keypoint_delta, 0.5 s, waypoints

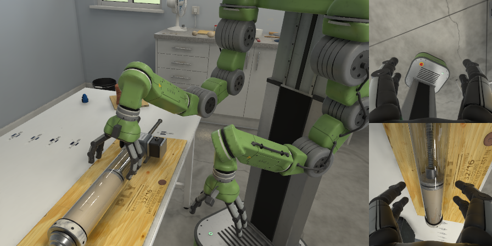R -180 454 616, -27 95 -15, 93 22 -28, 100, tips 19 -58 147, 18 58 147, -18 58 146, -18 -58 147. L 124 587 562, 0 100 0, -84 0 54, 126, tips 18 74 147, 18 -74 147, -18 -74 147, -18 74 147. Camera 567, 2 45 89, 100 -5 0

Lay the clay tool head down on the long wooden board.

R505414501505501500497499503t500500500i500500500m500500500r500499500 L500500500
